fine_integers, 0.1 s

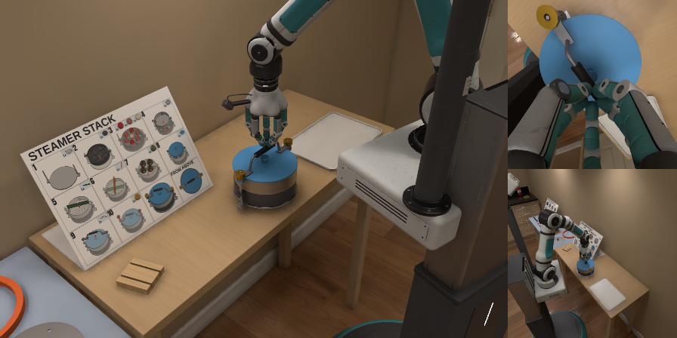R 413 231 1047, 0 -1 -100, 34 -94 0, 12, tips 0 -14 147, 13 -4 147, 8 12 147, -8 11 146, -13 -4 147. Base. Camera -522 874 1763, 68 -44 -58, -55 -83 -2
41337,23101,104659,30885,5464,-14,1182,0,-1418,14707,1310,-394,14650,781,1158,14681,-842,1066,14649,-1284,-445,14671,0,0,0

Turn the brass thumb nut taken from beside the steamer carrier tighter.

40796,24957,104765,29566,10635,75,1165,0,-1395,14643,1259,-370,14643,764,1199,14749,-842,1071,14644,-1250,-423,14652,-9,15,1
